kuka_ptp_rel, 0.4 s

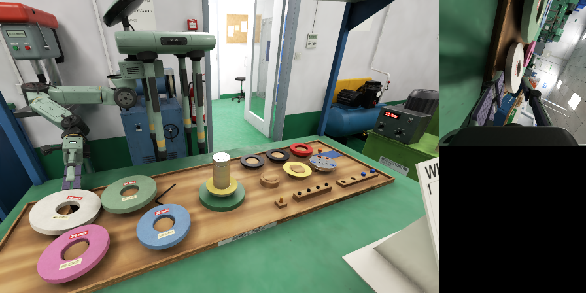R joints 3 99 -99 128 22 -35 -26, 426 555 63, 3 93 -37, -27 36 89, 34. Torso joints 613. Base. Camera 228 1185 418, -38 -81 -45, -90 43 -1

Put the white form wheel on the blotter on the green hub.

PTP_REL {A1 -3.39, A2 -0.28, A3 -1.41, A4 -4.00, A5 1.16, A6 0.86, A7 -0.63}
GRIP(31.0)
